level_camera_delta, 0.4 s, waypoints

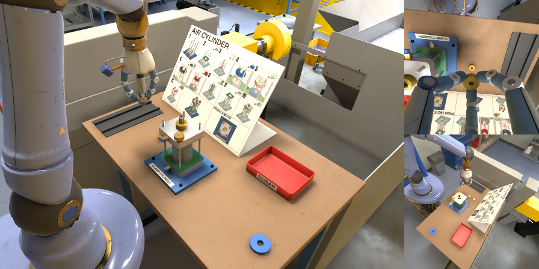R -157 456 713, 0 100 0, -28 0 96, 20, tips 0 -19 146, 15 8 145, -16 9 145. Base. Camera 646, 2 64 77, 100 -3 0

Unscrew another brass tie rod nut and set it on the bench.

R496580505500555500485t500518491i481488488m520487487 B500500500
